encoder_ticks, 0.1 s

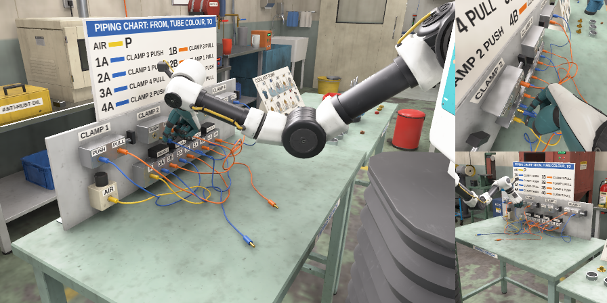R joints 45 9 67 -17 -93 118, 629 -387 174, 57 12 -81, -36 -86 -38, 0, tips 15 37 124, 16 58 125, 7 45 63, -10 43 56, -22 42 51. Torso joints 389. Base. Camera 353 537 528, 10 -92 -38, -99 -11 1
2556,2149,2807,1855,985,3392,0,15,37,124,16,58,125,7,45,63,-10,43,56,-22,42,51,389,0,0,2048

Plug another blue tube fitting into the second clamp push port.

2587,2149,2758,1854,983,3401,0,18,49,120,18,45,121,6,45,63,-10,44,56,-21,41,51,389,0,0,2048
